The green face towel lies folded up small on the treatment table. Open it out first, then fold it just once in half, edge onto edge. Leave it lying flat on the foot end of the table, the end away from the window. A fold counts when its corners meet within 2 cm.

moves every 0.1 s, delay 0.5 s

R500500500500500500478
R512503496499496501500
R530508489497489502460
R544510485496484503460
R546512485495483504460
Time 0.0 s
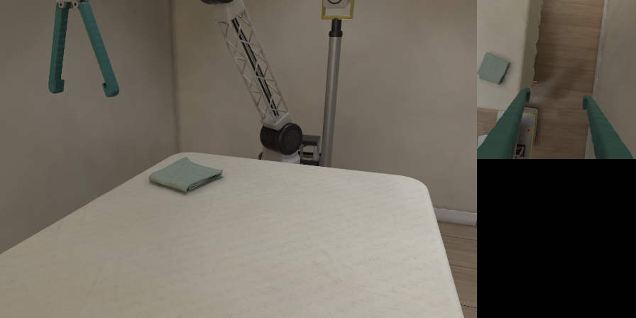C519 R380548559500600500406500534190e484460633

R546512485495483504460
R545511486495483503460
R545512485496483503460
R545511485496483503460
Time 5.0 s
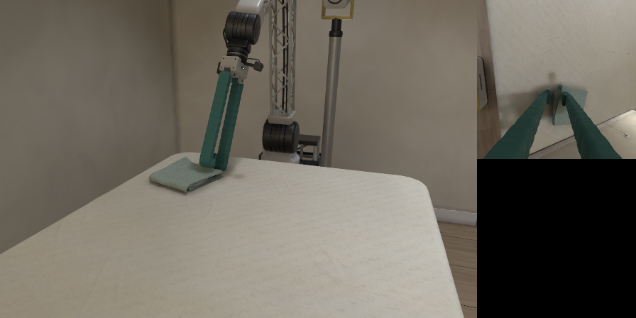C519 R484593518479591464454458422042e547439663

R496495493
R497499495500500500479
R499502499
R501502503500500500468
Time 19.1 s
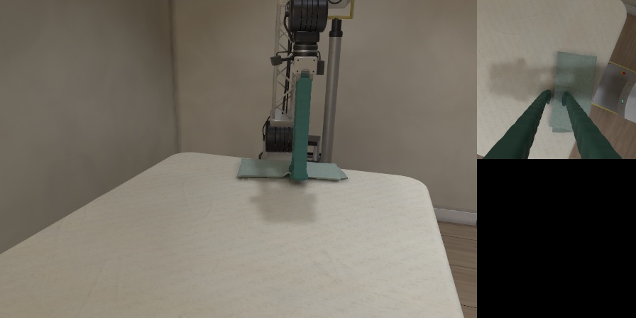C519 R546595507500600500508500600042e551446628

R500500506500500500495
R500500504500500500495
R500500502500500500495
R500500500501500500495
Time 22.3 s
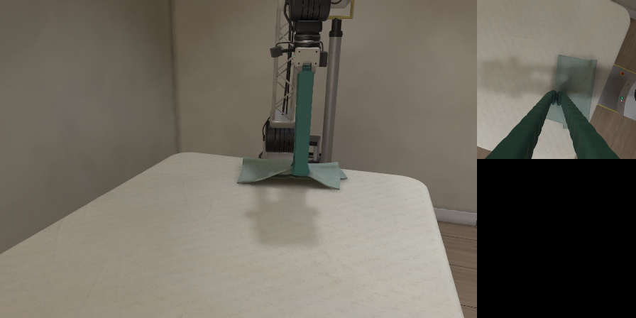C519 R544588493501600504508496600004e550450617

R497501458502500500500
R496501458502500500500
R496501458502500500500
R496501459502500500500
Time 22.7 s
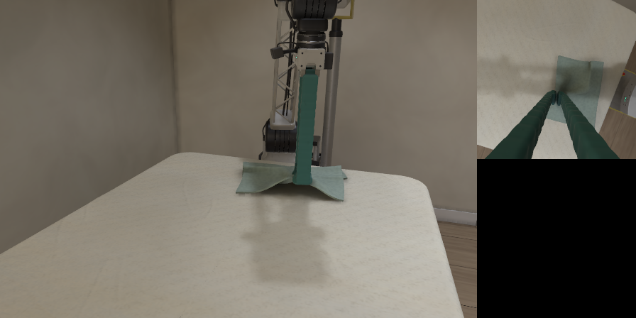C519 R543588476501600507508493599004e549460597

R497501460502500500500
R497502463502500500500
R497504467
R497507471501500500500
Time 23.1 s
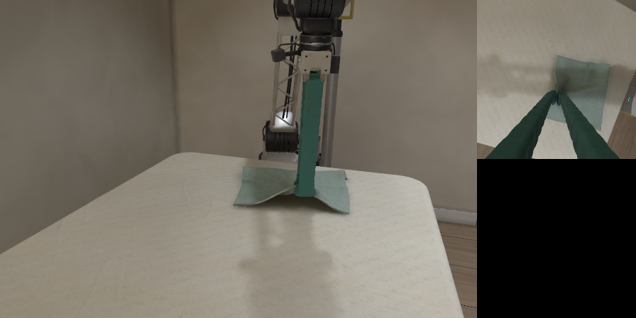C519 R541588458501599511508489599004e548473577

R498510474502500500500
R498513475
R498514477502500500510
R498508486
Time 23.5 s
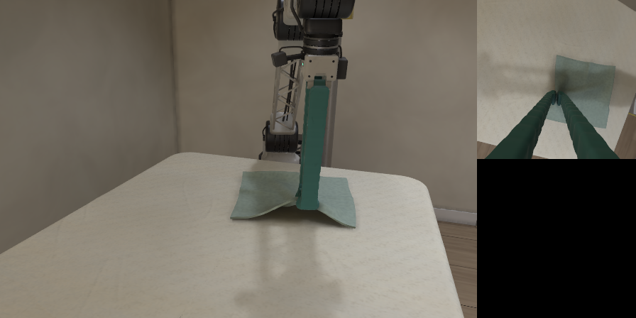C519 R540588441501599514508486599004e546491556

hold
hold
hold
hold
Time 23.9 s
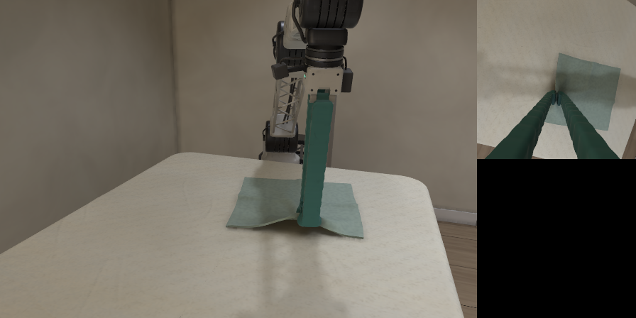C519 R539593430501599516508484598004e545508541

R500499500500501500514
R500499500
R500498500500500499515
R500493497
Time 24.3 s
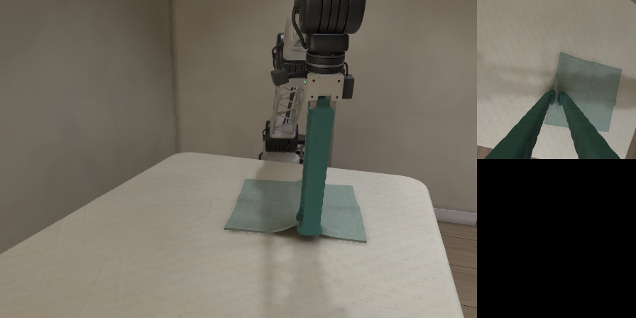C519 R539594428501599517508483598014e545516535

R499488494500500500508
R500482492497500501500
R500476494495499500500
R503474507498493499500
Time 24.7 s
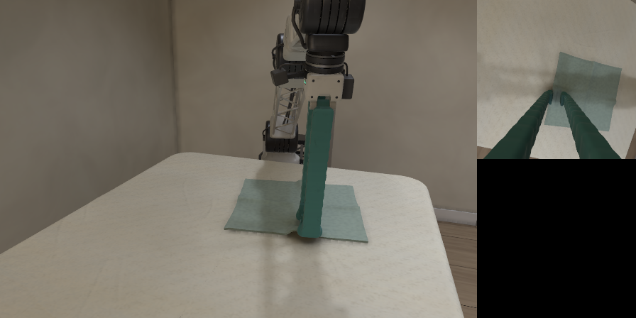C519 R539594428501598517509483598031e545517535

R506483518503486498500
R509486523503484498500
R508487523500486498500
R508487524498486498500
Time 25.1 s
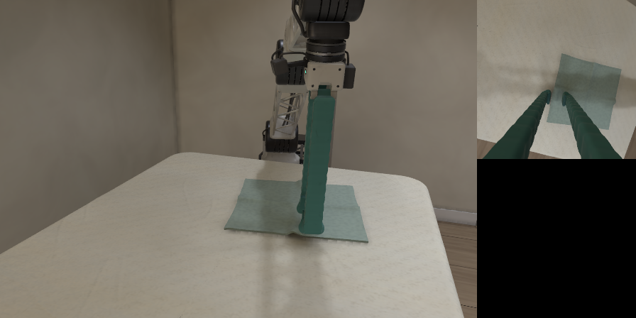C519 R539588425501599514508486599042e545521533

R509491526498485498500
R510493528497483498500
R511496529497483497500
R511497529497483497500
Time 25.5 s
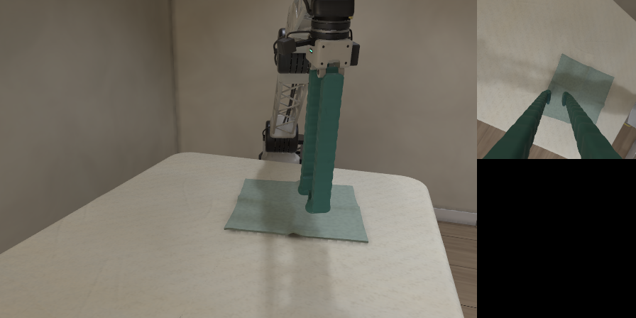C519 R541580432501599516490485598042e546513538

R512499528498483498500
R513498528498483498500
R513499528498483498500
R513498529498482498500
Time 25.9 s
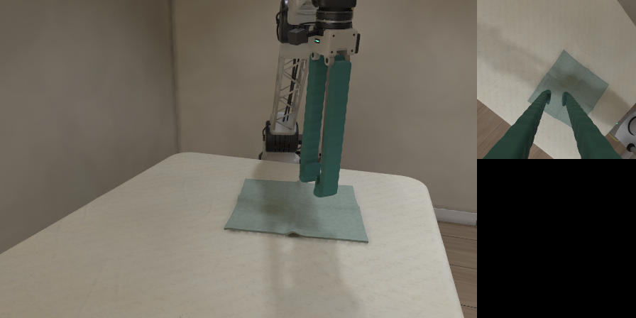C519 R545577443501599513466488593042e549492554

R515499528498482499500
R516500528498483499500
R516499528498483498500
R516498528498483498500
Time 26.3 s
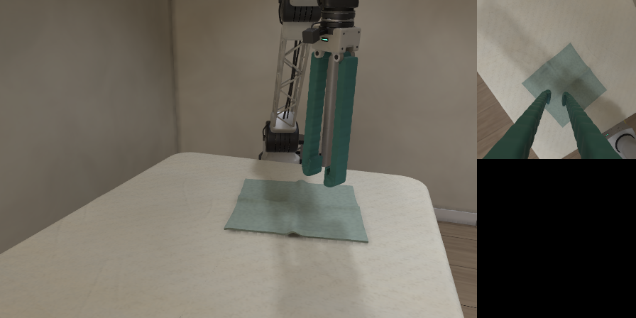C519 R551577455501599510444492582042e552477571

R518499528498483499500
R519499528499483499500
R518499528499483499500
R519500528499482499500
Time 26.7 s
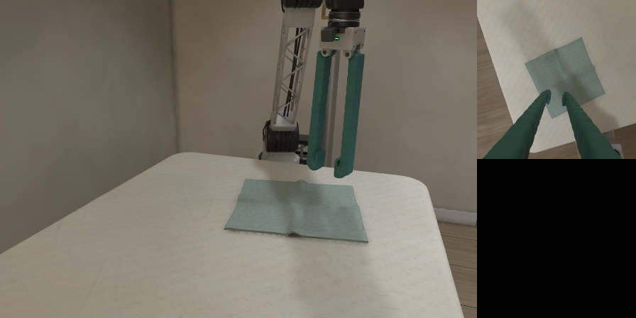C519 R557577467500600507424496565042e555466587

R520499528498482499500
R520500528499483499500
R521499528499483499500
R517499522499486500500
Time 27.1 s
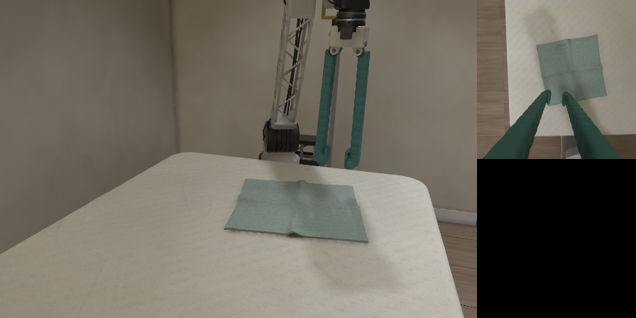C519 R565577479500600504410498543042e558457601

R508499512500493500500
R502501503501498499500
R499500500
hold
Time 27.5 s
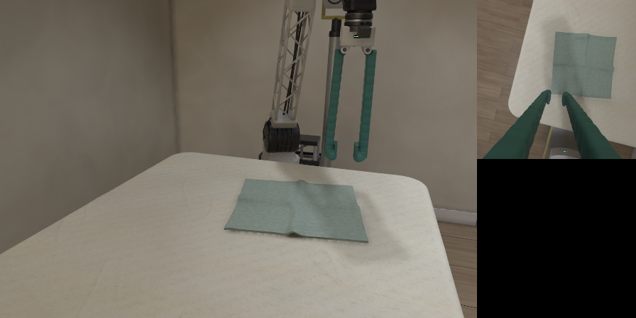C519 R574577491500600500402499518042e560451615

hold
R498512489500504500505
R496524478500507500508
R496533477500506500500
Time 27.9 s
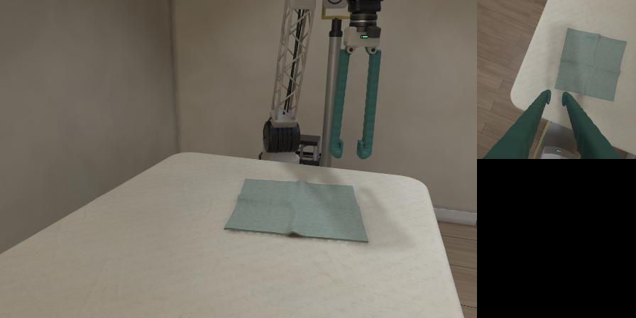C519 R577577496499600500400499508042e562449622

R497531484500505500500
R499526491
R500520496499501500500
R500514499
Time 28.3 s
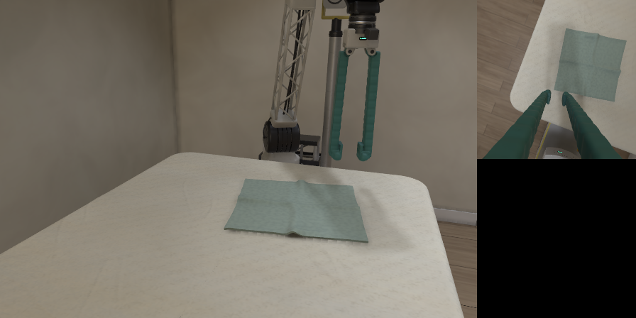C519 R576580493500600500401500512042e561449620

R499511500499500500487
R497507501
R494502502500500500475
R492501502
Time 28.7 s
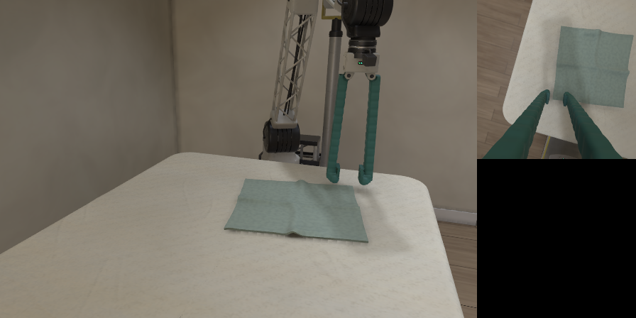C519 R576592486500600501402500518050e562454609

R492501502500500500464
R492501502
R492501501500500500490
R493502501500500499490
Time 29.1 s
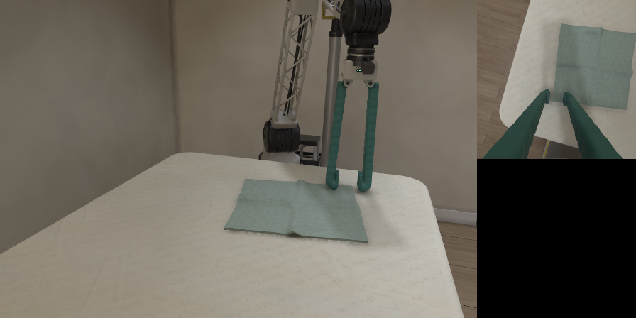C519 R575596486500600500402500518050e562454609

R494502501500500499491
R495501501500500500493
R498502501500500500490
R499502501500500500490
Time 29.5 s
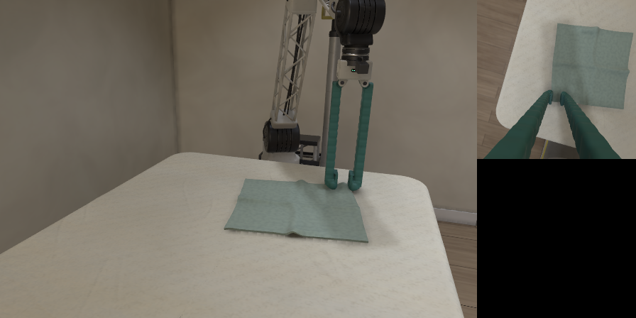C519 R571596487499600500402499518023e561453610

R500501500500500500490
R499497497500500500493
R496492492500500500492
R493487489500500500493
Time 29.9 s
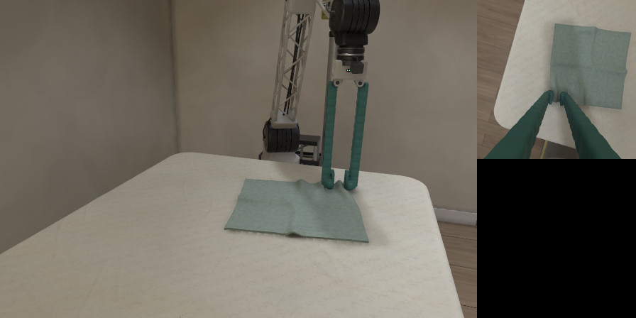C519 R569596487500600500402500518023e560453610

R492485488
R495490492500500500494
hold
hold
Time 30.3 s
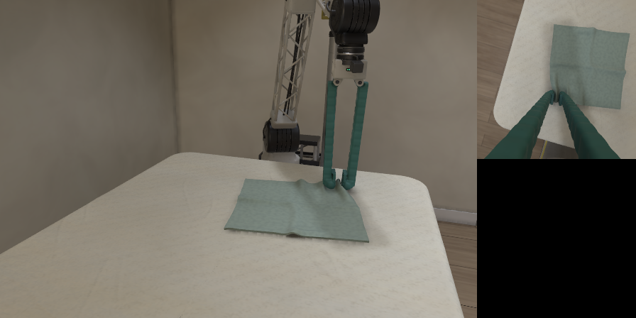C519 R569595486500600500402500518015e560453610

hold
hold
hold
R490490489
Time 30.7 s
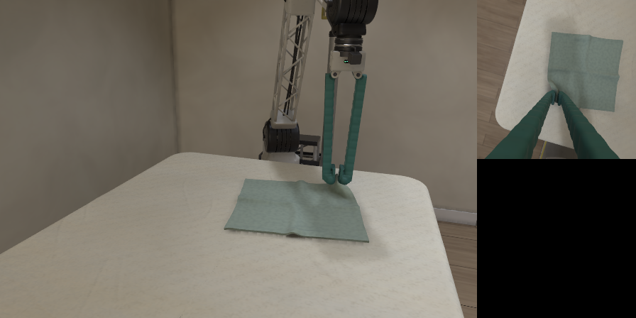C519 R566590483500600500402500518007e559454607

R479480478
R472477476
R469479480
R465483485
R462486490
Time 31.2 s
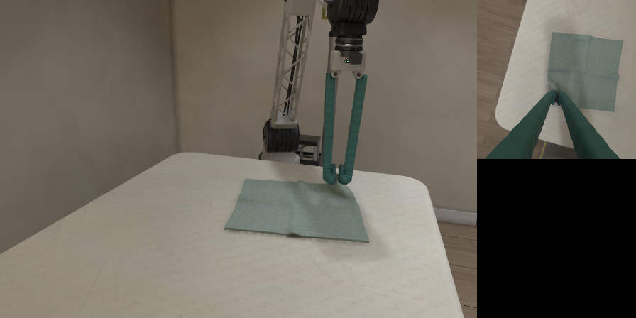C519 R567590483500600500402500518005e559454607

R460490496499500500500
R458495502
R458499509499500498500
R461503514499500496500
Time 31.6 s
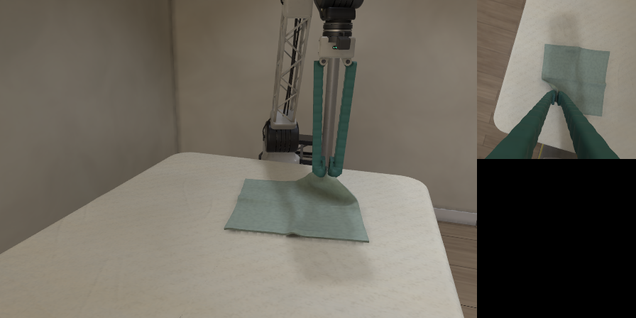C519 R556582474500600500402500518005e554458601

R464507519499500495500
R468511522499500495500
R472515526499500493500
R477518528499500492500
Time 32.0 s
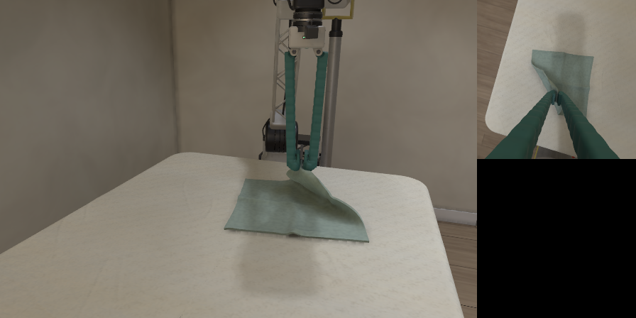C519 R539577472502600500402502518005e547458600

R483517527499500492500
R490514523499500493500
R494514520499500494500
R496514519499500494500
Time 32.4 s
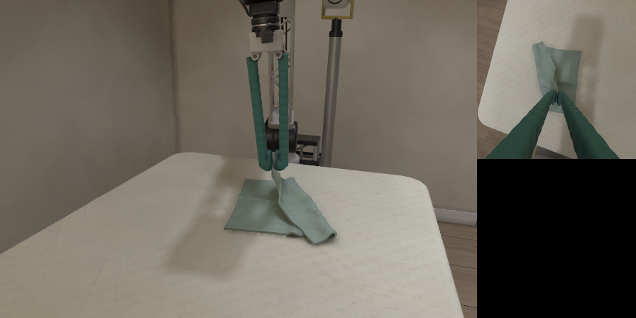C519 R523580479510599498402510518005e538456606

R498513519500500493500
R500512517500500493509
R501507510500500496500
R501500504500500498523
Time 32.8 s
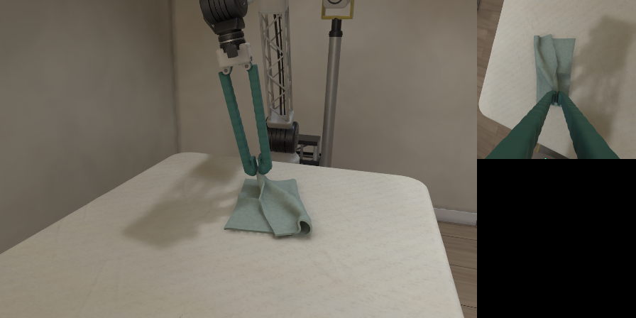C519 R516587490522597495404523518005e531453614

R500497501
R499496500501500500527
R496492500
R492488501500500501522
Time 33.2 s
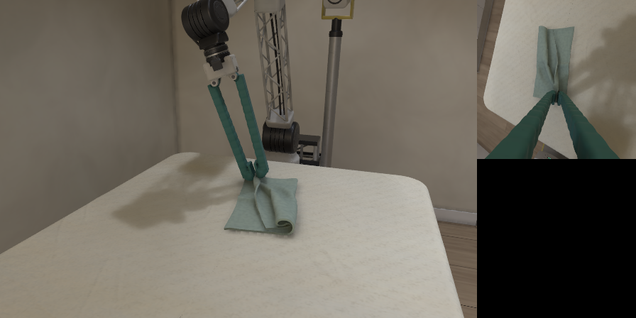C519 R515593498532594494407533517005e527452618

R488481503
R486477500
R489483481501500502500
R495492461502499505500
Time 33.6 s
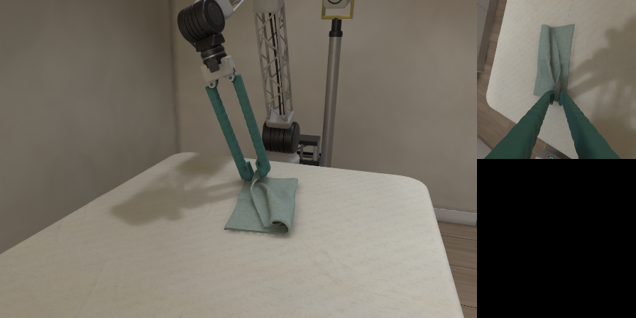C519 R515593499534594494408535517021e527452618

R498497451502499507500
R497496450501500507500
R497496450500501506500
R498496449500500506500
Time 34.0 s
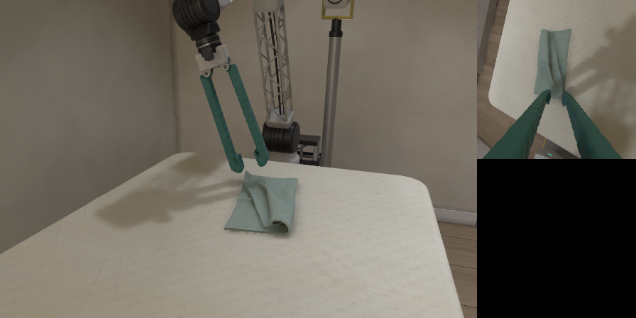C519 R510585500533594493407534517043e526451620

R497495450500500506500
R498496450500500507500
R497496450499501507500
R498496449499500506500
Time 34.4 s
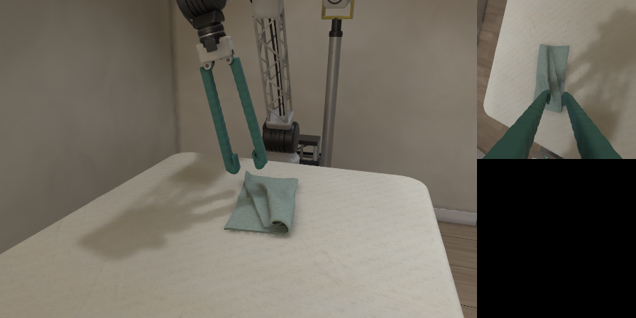C519 R508582481525597497405525517043e525458604

R496496450500500506500
R497497450500500507500
R497497455499500506500
R498497461500500505500
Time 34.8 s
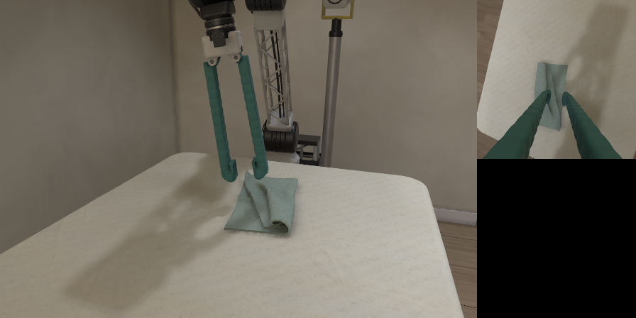C519 R506580460515599499403515518043e526470585

R497498468500500504500
R500501481
R500499494499500501500
R500499500
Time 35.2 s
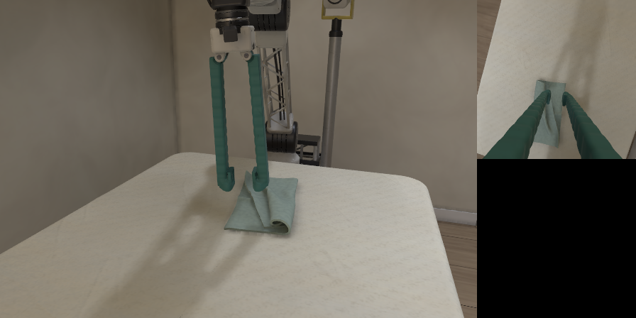C519 R505578439506600500402506518043e527486564

hold
hold
R501505507500494500500
R502512514500487500497
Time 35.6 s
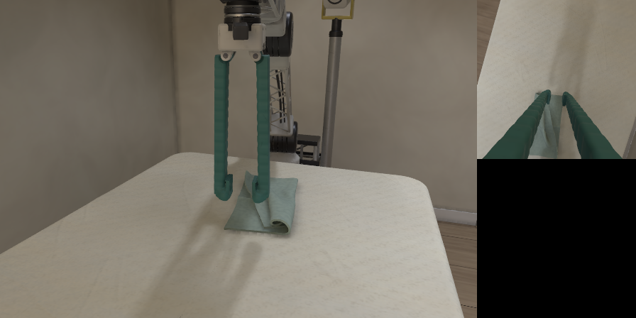C519 R504577426500600501402500518043e528502548

R503515517500484500500
R503517515499484500500
R503522512499487500500
R504524510500491500500
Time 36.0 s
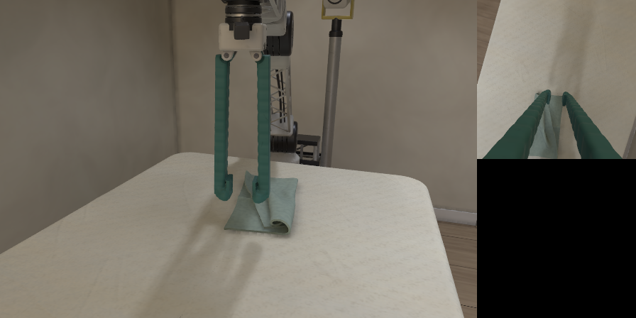C519 R504577426500600500402500518043e528501549

R505523506500495500500
R507517503
R510509502
R512505501
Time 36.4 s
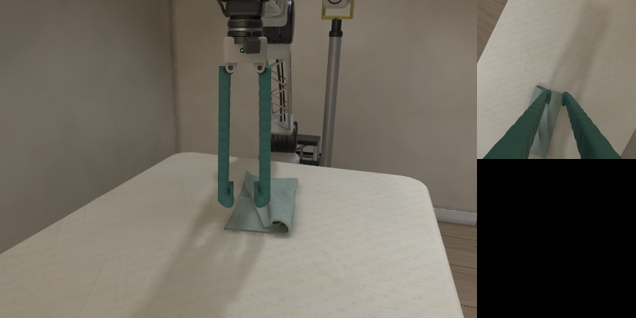C519 R505584432500600500400500497039e529492557

R513500502
R514500502
R514500502
R513499501
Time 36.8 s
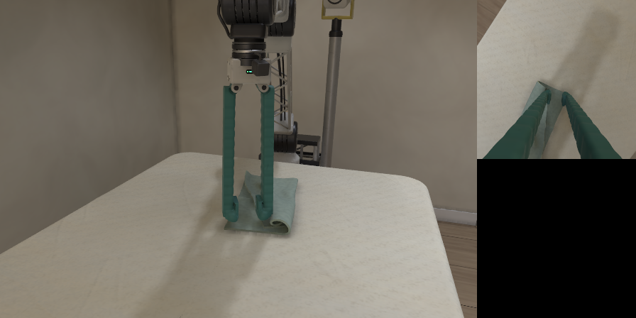C519 R507593435500600500401500488040e531487561

R508500501
hold
R500500500
hold
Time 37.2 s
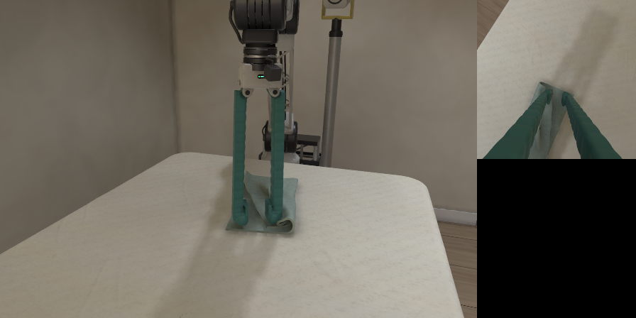C519 R513594436500600500401500488039e534486563

hold
R499502500500500498500
R500503500500500497491
R502503501501500497500
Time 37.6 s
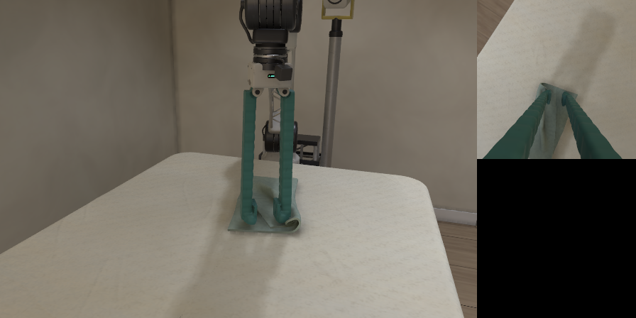C519 R517594436500600500401500488039e536485563

R505500501500500499480
R506500500500500500500
R506499501500500500490
R505502501500500500486
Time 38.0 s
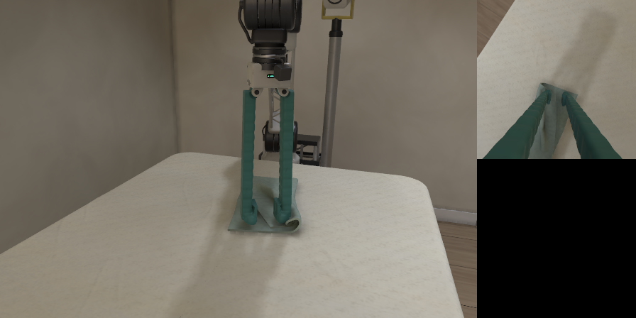C519 R517594436501600500401501488039e535485563

R506499501500500500481
R506499501
R505500501
R503500501
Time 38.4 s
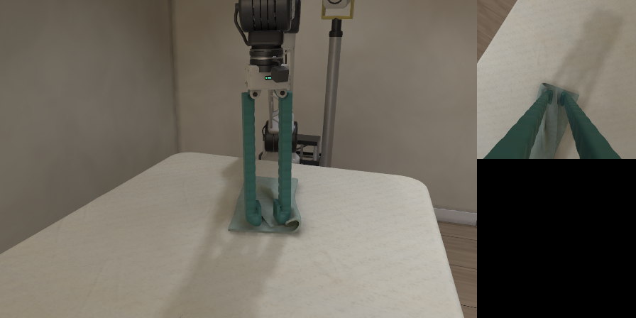C519 R518594436503600500401503488024e535485563

hold
hold
hold
R499499499
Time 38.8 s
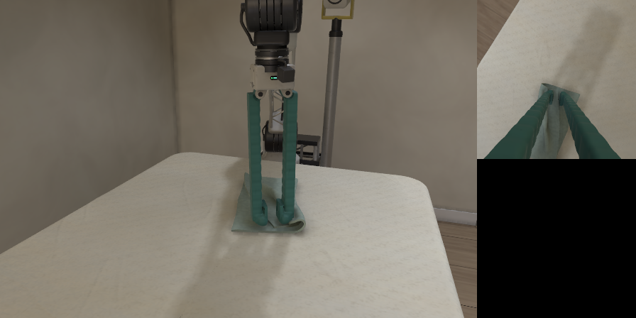C519 R521595436503600501401503488020e536485563

R498498499
R496497500
R495496500
R489495497500503498500
